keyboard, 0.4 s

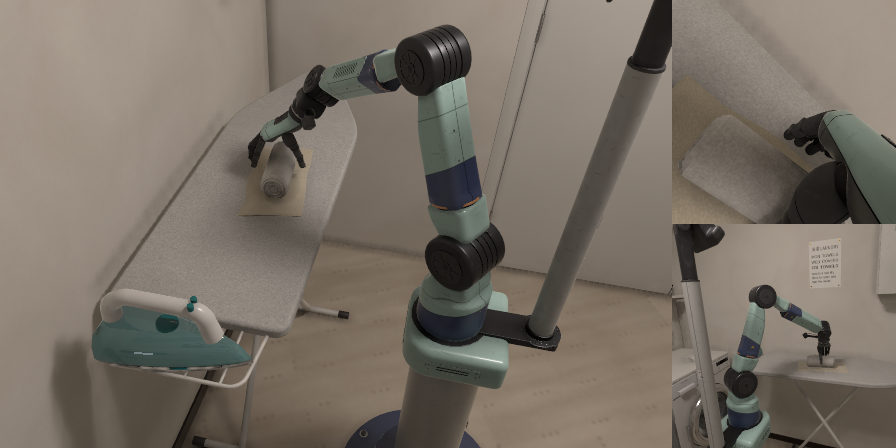R -119 830 1201, 0 100 0, -100 0 5, 96, tips 15 -15 122, 21 104 125, 4 106 125, -13 103 122, -28 102 104. Camera 1762, 2 65 76, 100 -3 0

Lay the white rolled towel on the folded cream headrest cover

> d33 r68 s7 index 0 2 -1 ring 0 2 0
